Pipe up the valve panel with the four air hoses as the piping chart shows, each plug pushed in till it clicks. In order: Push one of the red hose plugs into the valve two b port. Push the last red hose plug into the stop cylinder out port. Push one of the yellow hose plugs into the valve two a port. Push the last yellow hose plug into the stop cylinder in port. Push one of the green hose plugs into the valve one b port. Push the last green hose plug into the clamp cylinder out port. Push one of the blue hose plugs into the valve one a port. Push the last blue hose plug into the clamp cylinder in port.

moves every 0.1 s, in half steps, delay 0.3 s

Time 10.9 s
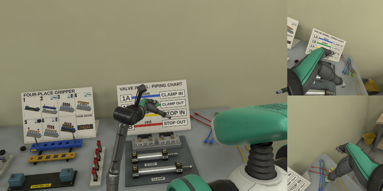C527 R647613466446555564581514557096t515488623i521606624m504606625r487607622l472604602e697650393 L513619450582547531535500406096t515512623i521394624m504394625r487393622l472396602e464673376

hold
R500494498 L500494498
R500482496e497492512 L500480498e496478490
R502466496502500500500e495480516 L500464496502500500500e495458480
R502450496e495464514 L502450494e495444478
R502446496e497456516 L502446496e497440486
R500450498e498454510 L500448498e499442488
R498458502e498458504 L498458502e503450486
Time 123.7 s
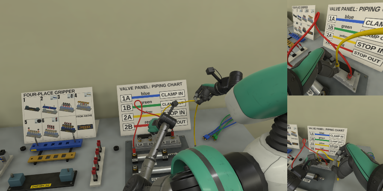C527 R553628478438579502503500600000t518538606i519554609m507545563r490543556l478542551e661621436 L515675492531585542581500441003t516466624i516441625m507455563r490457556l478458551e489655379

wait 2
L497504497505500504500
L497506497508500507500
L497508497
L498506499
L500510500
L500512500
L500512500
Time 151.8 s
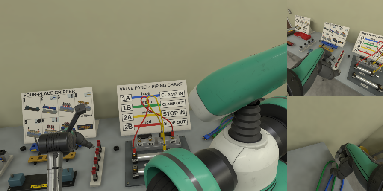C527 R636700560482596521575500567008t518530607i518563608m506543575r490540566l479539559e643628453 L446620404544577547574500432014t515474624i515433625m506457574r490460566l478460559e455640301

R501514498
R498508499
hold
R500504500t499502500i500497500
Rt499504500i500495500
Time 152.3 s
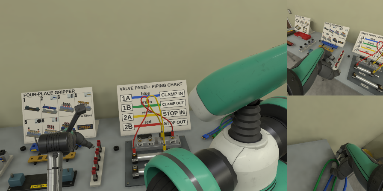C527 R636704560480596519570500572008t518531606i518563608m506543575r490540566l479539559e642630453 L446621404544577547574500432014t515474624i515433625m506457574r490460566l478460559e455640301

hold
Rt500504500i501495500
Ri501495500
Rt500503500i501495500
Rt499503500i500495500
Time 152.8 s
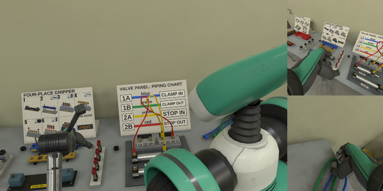C527 R636704560480596519570500572003t518533607i518559608m506543575r490540566l479539559e642630453 L446621404544577547574500432014t515474624i515433625m506457574r490460566l478460559e456640301

Rt499503500i500495500
Rt499504500i500495499
Ri501495498
Rt500500499i501494498
Rt500502498i501496498m500500499r500500499
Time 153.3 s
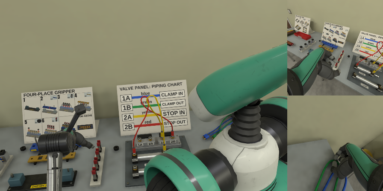C527 R636704560480596519570500572000t518535607i519553609m506543574r490540566l479539559e642630453 L446621404544577547574500432014t515474624i515433625m506457574r490460566l478460559e456640301

Rt500506497i501494496m500500497r500500497l500500498
Rt500509496i502492495
Rm500500497r500500497l500500497
Rm500500497r500500497
Rm500500497r500500497l501500498
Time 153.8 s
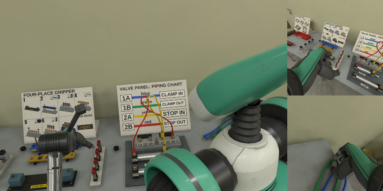C527 R636705560480596519570500572000t519535606i519552608m506543572r490540564l479539558e642630453 L446621404544577547574500432014t515474624i515433625m506457574r490460566l478460559e456640301

Rm500500497r500500497l501501498
Rm500500497r500500497l500501498
Rm500500497l500500498
Rm500500497r499501497l500500498
Rm500500497l500501498
hold
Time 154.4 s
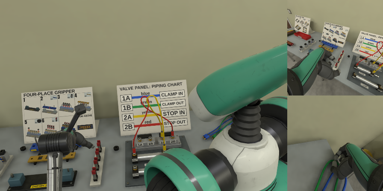C527 R636705560480596520570500572000t519535606i519551608m506544568r491540560l479540554e642630453 L446620404544577547574500432014t515474624i515433625m506457574r490460566l478460559e455640301

Rm500501498r500501499l500501499
R500498500r500502499l500501499
R498490499m500501499
R497478498
R493468496t499506497i501494496r500501499
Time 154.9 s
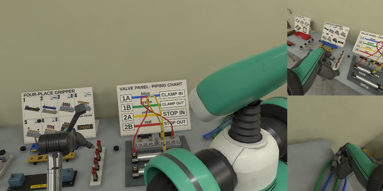C527 R636705560480596519570500572000t519535606i519552608m507544563r490541557l478541552e642630453 L446620404544577547574500432014t515474624i515433625m506457574r490460566l478460559e455640301

R490454489t500504498i501496497m500500501r500501500
R487444484m500500502r500500501l501499501
R485432483t500505498r500500502
R485424483499500502500i501495497
R484420485t500506497i501494496r499500500
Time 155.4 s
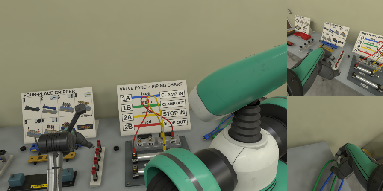C527 R634695558481596520570499572000t518535607i519552608m507545564r490543556l478542551e648625451 L446620404544577547574500432014t515474624i515433625m506457574r490460566l478460559e455640301

R484424487t500507497i501493496m500500499l500500499
R488438490t500508496r500500499
R492454490i502492495r500501499l500501499
R495474492i502493496m500500499r500501499
Rt500505498i501495497
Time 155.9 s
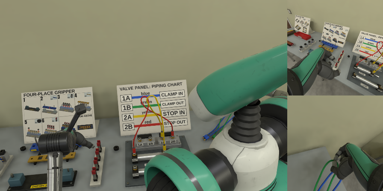C527 R630676554480596520570500572000t518535607i519552608m507545564r490542557l478541551e654618448 L446620404544577547574500432014t515474624i515433625m506457574r490460566l478460559e455640301

Rt499504498i500496498m500500501l500499501
Rr500499501
Rm500500502r500499502l501499502
hold
Rm500500502
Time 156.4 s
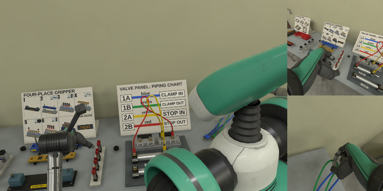C527 R630673553480596519570500572000t518535607i519552609m507545564r490543556l478541551e655617447 L446620404544577547574500432014t515474624i515433625m506457574r490460566l478460559e455640301

R500498500
R499496502
R493492503
R485486505502498501500
R477480506502496501500
R468474508501494503500e490494512
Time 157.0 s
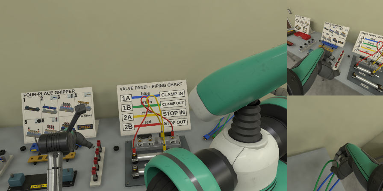C527 R630673554480596519570500572000t518535607i519552609m507545566r490542558l479541553e655617447 L446620404544577547574500432014t515474624i515433625m506457574r490460566l478460559e455640301

R463468509501494503500e488496511
R461462513502494504500
R462460511502494504500
R466452511502492504500
R473442509504490505500
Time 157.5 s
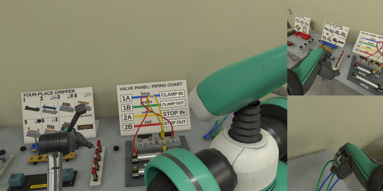C527 R622666556478596519567501575000t518535607i519552609m507545566r490542558l479541553e653616449 L446620404544577547574500432014t515474624i515433625m506457574r490460566l478460559e455640301

R480434506503490507500
R485428505503490507500
R488424504504490505500
R489422502504488505500
R492418502503488507500
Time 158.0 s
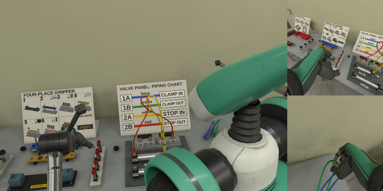C527 R614652558472594520561502579000t518535607i519552609m507545566r490542558l479541553e650616451 L446621404544577547574500432014t515474624i515433625m506457574r490460566l478460559e455640301

R494418498503486507500
R495420497505486508500
R496422495505486508500
R497420493505486508500
R497420493505484508500t500506497i501495497m500500499
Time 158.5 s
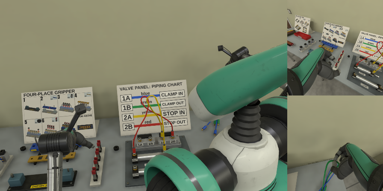C527 R612629558464591519550502587000t518535607i519552609m507545566r490542558l479541553e649612453 L446621404544577547574500432014t515474624i515433625m506457574r490460566l478460559e455640301

R495420492505484508500i501494496r500500499l500500499e491482506
R495424492505484508500t500507497m500500498l500501499e490478508
R497428493505486508500t500508496i501493495m500500498r500501498
R497436493505486508500i502492495l500501499
R496444495503488507500t500508496
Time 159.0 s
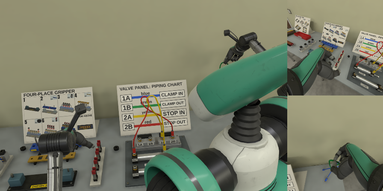C527 R610608557455588517537501593000t518535607i519552608m507545565r490542558l478541552e647607454 L446620404544577547574500432014t515474624i515433625m506457574r490460566l478460559e456640300

R499458497502492504500
R499474497502496504500r500500499
R501486498t500507496i501494496m500501499
Rt500504498i501496498
R500496500500498500500m500500501r500500501l501499501
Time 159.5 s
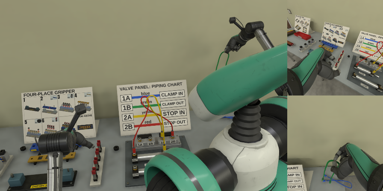C527 R609595555449585515529500596000t518536607i519551608m507545563r490543556l478542551e644604457 L446621404544577547574500432014t515474624i515433625m506457574r490460566l478460559e456640300

Rm500499502r500499502
Rm500499503l501499502
hold
Rr500500501
hold
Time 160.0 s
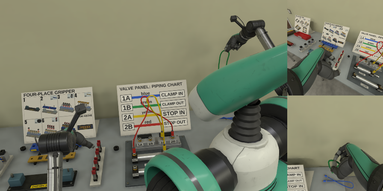C527 R609595555449585515528500596000t518535607i519552609m507545564r490542557l479541552e643604457 L446621404544577547574500432014t515474624i515433625m506457574r490460566l478460559e456640300

hold
hold
hold
hold
hold
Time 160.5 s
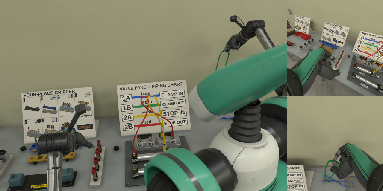C527 R609595555449585515528500596000t518535607i519552609m507544566r490542559l479541553e643604457 L446620404544577547574500432014t515474624i515433625m506457574r490460566l478460559e456640300

hold
hold
hold
hold
hold
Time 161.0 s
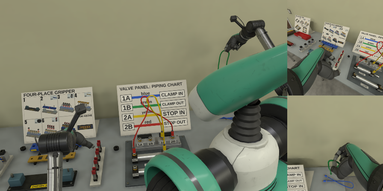C527 R609595555449585515528500596000t518535607i519552609m507544566r490542559l479541553e643604457 L446620404544577547574500432014t515474624i515433625m506457574r490460566l478460559e456640300

hold
hold
hold
hold
hold
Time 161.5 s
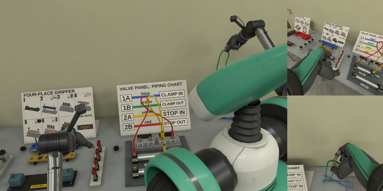C527 R609595555449585515528500596000t518535607i519552609m507544566r490542559l479541553e643604457 L446621404544577547574500432014t515474624i515433625m506457574r490460566l478460559e456640300

hold
hold
hold
hold
hold
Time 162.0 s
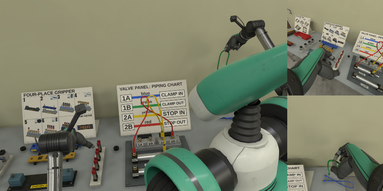C527 R609595555449585515528500596000t518535607i519552609m507544566r490542559l479541553e643604457 L446620404544577547574500432014t515474624i515433625m506457574r490460566l478460559e456640300

hold
hold
hold
hold
hold
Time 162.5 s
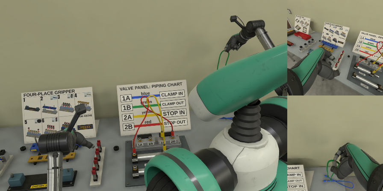C527 R609595555449585515528500596000t518535607i519552609m507544566r490542559l479541553e643604457 L446621404544577547574500432014t515474624i515433625m506457574r490460566l478460559e456640300

hold
hold
hold
hold
hold
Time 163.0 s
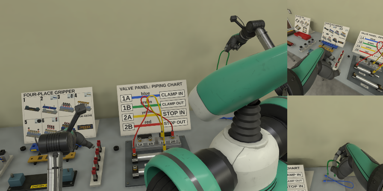C527 R609595555449585515528500596000t518535607i519552609m507544566r490542559l479541553e643604457 L446620404544577547574500432014t515474624i515433625m506457574r490460566l478460559e456640300

hold
hold
hold
hold
hold
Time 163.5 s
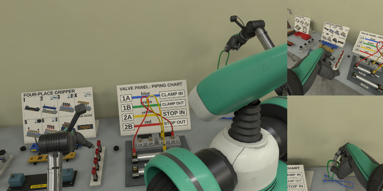C527 R609595555449585515528500596000t518535607i519552609m507544566r490542559l479541553e643604457 L446620404544577547574500432014t515474624i515433625m506457574r490460566l478460559e456640300

hold
hold
hold
hold
hold
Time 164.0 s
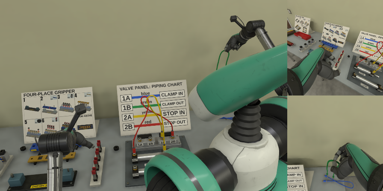C527 R609595555449585515528500596000t518535607i519552609m507544566r490542559l479541553e643604457 L446621404544577547574500432014t515474624i515433625m506457574r490460566l478460559e456640300

hold
hold
hold
hold
hold
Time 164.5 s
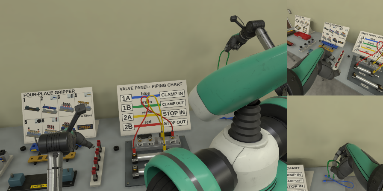C527 R609595555449585515528500596000t518535607i519552609m507544566r490542559l479541553e643604457 L446620404544577547574500432014t515474624i515433625m506457574r490460566l478460559e456640300

hold
hold
hold
hold
hold
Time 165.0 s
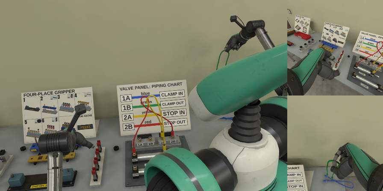C527 R609595555449585515528500596000t518535607i519552609m507544566r490542559l479541553e643604457 L446621404544577547574500432014t515474624i515433625m506457574r490460566l478460559e456640300

hold
hold
hold
hold
hold
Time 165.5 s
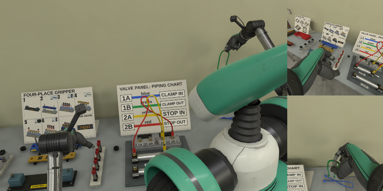C527 R609595555449585515528500596000t518535607i519552609m507544566r490542559l479541553e643604457 L446620404544577547574500432014t515474624i515433625m506457574r490460566l478460559e456640300

hold
hold
hold
hold
hold
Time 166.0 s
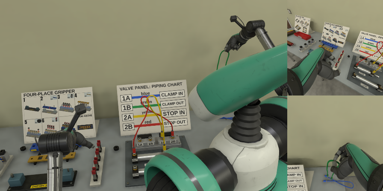C527 R609595555449585515528500596000t518535607i519552609m507544566r490542559l479541553e643604457 L446621404544577547574500432014t515474624i515433625m506457574r490460566l478460559e456640300

hold
hold
hold
hold
hold
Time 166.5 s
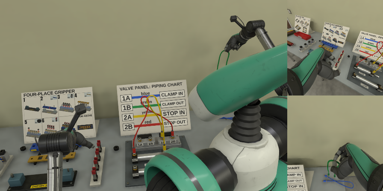C527 R609595555449585515528500596000t518535607i519552609m507544566r490542559l479541553e643604457 L446620404544577547574500432014t515474624i515433625m506457574r490460566l478460559e456640300

hold
hold
hold
hold
hold
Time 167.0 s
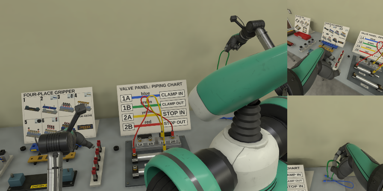C527 R609595555449585515528500596000t518535607i519552609m507544566r490542559l479541553e643604457 L446621404544577547574500432014t515474624i515433625m506457574r490460566l478460559e456640300

hold
hold
hold
hold
hold
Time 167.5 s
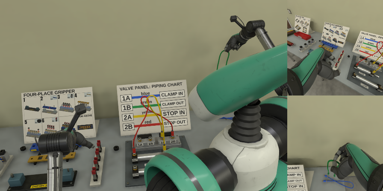C527 R609595555449585515528500596000t518535607i519552609m507544566r490542559l479541553e643604457 L446620404544577547574500432014t515474624i515433625m506457574r490460566l478460559e456640300

hold
hold
hold
hold
hold
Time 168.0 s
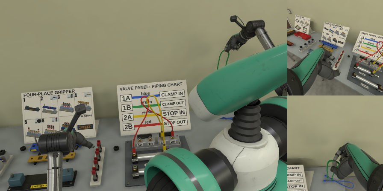C527 R609595555449585515528500596000t518535607i519552609m507544566r490542559l479541553e643604457 L446621404544577547574500432014t515474624i515433625m506457574r490460566l478460559e456640300

hold
hold
hold
hold
hold
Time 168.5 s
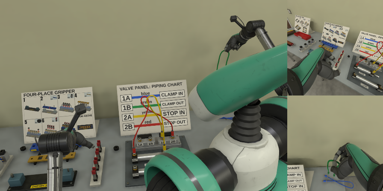C527 R609595555449585515528500596000t518535607i519552609m507544566r490542559l479541553e643604457 L446621404544577547574500432014t515474624i515433625m506457574r490460566l478460559e456640300

hold
hold
hold
hold
hold
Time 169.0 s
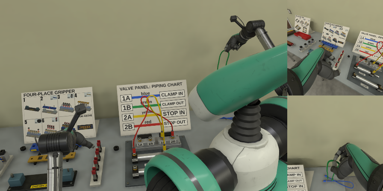C527 R609595555449585515528500596000t518535607i519552609m507544566r490542559l479541553e643604457 L446620404544577547574500432014t515474624i515433625m506457574r490460566l478460559e456640300

hold
hold
hold
hold
R498498496
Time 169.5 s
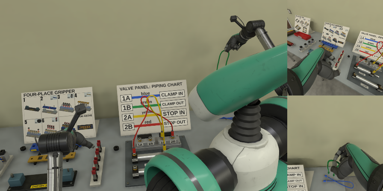C527 R609595555449585515528500596000t518535607i519552609m507544566r490542559l479541553e643604457 L446621404544577547574500432014t515474624i515433625m506457574r490460566l478460559e456640300

R497498491
R493496481
R490492472501500503500
R485488461
R478486453499498504500
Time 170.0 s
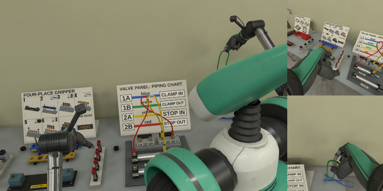C527 R609594554449585515528500596000t518535607i519552609m507544566r490542559l479541553e644604456 L446621404544577547574500432014t515474624i515433625m506457574r490460566l478460559e456640300

R471486445501496506500i501495497
R462488442501496506500t500506497r500500499
R453488441500498507500i501494496m500500499r500500498l500501499
R444490440500498507500t500507496m500500498r500501498
R432492439500496507500t500508496i501493495l500501498
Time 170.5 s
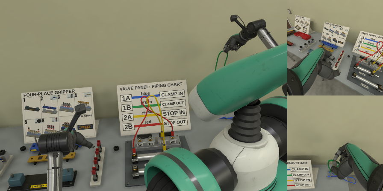C527 R602591541445582515527500596000t518535607i520552609m507544566r490542559l479541553e652605450 L446620404544577547573500432014t515474624i515433625m506457574r490460566l478460559e456640301

R424494441500494507500i501492495m500501498
R417498448501496510500r499500499
R409506457501496510500
R403510466500496507500t500507496i501493496e476506522
R399514472500496507500t500505497i501495497
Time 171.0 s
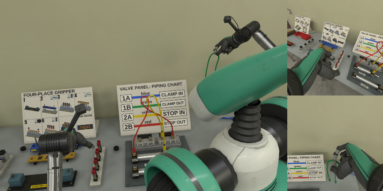C527 R583589526440578515525501597000t518536607i519551608m507545563r490543557l478542551e655606448 L446620404544577547574500432014t515474624i515433625m506457574r490460566l478460559e456640300

R397516476502496508500t500504498i501496498m500499501r500500501l500500501
R395520477502496508500m500499502l501499501
R394518479502496508500r500499502l501499502
R392518482501496510500m500500502
R391520484501496510500
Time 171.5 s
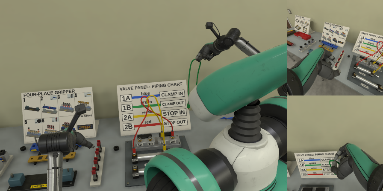C527 R559593519434574514522501598000t518535607i519551608m507545563r489543557l478542551e648608454 L446621404544577547574500432014t515474624i515433625m506457574r490460566l478460559e455640301

R391520484502498508500t500505497i501495497e431510529
R393518478502498508500t500506497m500500499r500501499l500500499e431508525
R394514472503498509500t500507496i501494496m500500498r500501498l500501499e429510521
R398512467502496508500t500506497e427512517
R400512463502496508500t499505498i500496498e429508514
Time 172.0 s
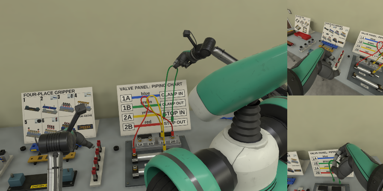C527 R527598514428568512518502598000t518535607i520551608m507544565r490542558l478541553e627612464 L446620404544577547574500432014t515474624i515433625m506457574r490460566l478460559e455640301

R403510458502498508500m500500501r500500501l501500500
R405510452502498508500l501499501 L500500500t500498500i500502500
R405506448503498509500t500505497m500500502r500499501 L501504506500498500500t500495499i500505499
R407504444503496509500i501495497 L505514515500496500500t500498500i500502500
R412504441502496508500t500506497e429498495 L508530532500492500500t500495499i500505499r500500499
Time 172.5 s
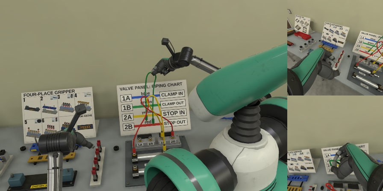C527 R503601506424564511516501599000t518535607i519551609m507544564r490543557l478542552e612614467 L446621404544577547574500432014t515474624i515433625m506457574r490460566l478460559e455640301

R416504438502498508500i501494496m500500499r500500499e436496492 L510546547500488500500t500501500i500499500r500501500
R424510441502498508500t500507496m500500498r500501499l500501499 L511560560500484500500
R432514446500498507500t500505497i501495497 L512568570500482500500r500500501
R444524454501498506500m499500500 L512568573502482501500
R451530461501498506500r500500501l500499501 L512568573502480501500e468466534
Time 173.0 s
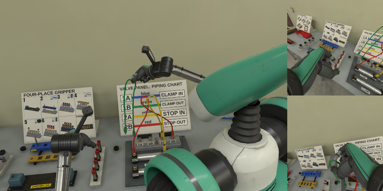C527 R477603489418557510513500599000t518536607i519551609m507544565r490542558l479541553e589615466 L448630414540577550579499439009t515470624i516436625m506457574r490460566l478460559e454637301

R461538468m500500502r500499501 L512566570503480499500e480510553
R470542473501498503500 L513564568503480499500
R479548481 L516566570500480500500
R487552487e498520496 L517568573500480500500
R496550495499500502500 L514570574502482501500
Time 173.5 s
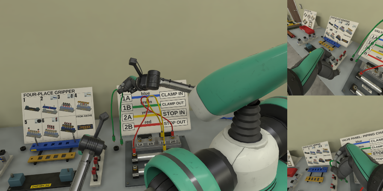C527 R465611479416554510511500599000t518536607i519551609m507544565r490542558l478541553e580619463 L451648432531576556588499453010t515471624i516435625m506457574r490460567l478460559e448636311

R501546498 L514572574502482501500
R502540501 L513568568500482500500
R502536501 L513562561500486500500
R500528500 L512552551502490501500
R499524497 L512544541
